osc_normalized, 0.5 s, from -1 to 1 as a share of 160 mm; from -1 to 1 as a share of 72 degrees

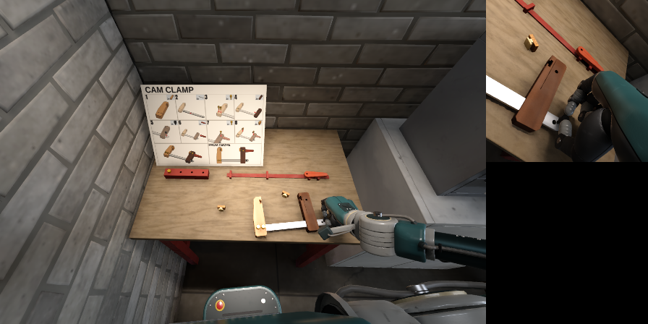R 322 -290 37, -1 0 -100, 100 -1 -1, 1, tips 18 34 106, 19 57 108, 6 44 67, -10 42 60, -21 41 54. Base. Head -5 55. Camera 123 -11 675, 57 -4 -82, -8 -100 0

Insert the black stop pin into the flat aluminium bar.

[0.004, 0.003, -0.047, 0.012, -0.036, -0.001, 1.00, 0.000, 0.000, 0.000, 0.000, 0.000, 0.000, 0.000, 0.000, 0.000, 0.000, 0.000, 0.000, 0.000, 0.000, 0.000, 0.000, 0.000, 0.000, 0.000, 0.000]
